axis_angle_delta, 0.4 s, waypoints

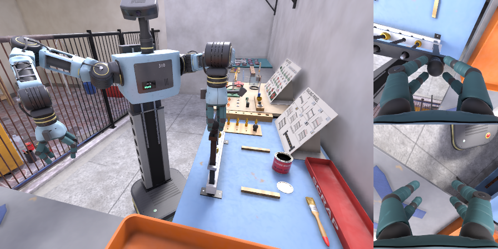R 272 -459 222, 0 1 -100, 18 98 0, 59, tips 19 -38 131, 19 37 131, -19 37 131, -19 -37 131. L 557 16 328, 0 -1 -100, 83 -56 0, 28, tips 19 22 131, 19 -22 131, -19 -22 131, -19 22 131. Base. Camera 970 -341 618, -76 45 -47, 53 85 -3

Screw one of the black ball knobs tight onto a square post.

right position: 0.0 0.0 0.0; rotation: -0.97 -0.21 0.06 0.1; gripper: 5.9; thumb: 0.0 0.0 0.0; index: 0.0 0.0 0.0; middle: 0.0 0.0 0.0; ring: 0.0 0.0 0.0
left position: 0.0 0.0 0.1; rotation: 0.00 0.00 1.00 62.9; thumb: 0.0 0.1 0.1; index: 0.0 0.0 0.0; middle: 0.0 0.0 0.0; ring: 0.0 0.1 0.0
base: 0.0 0.0 0.0
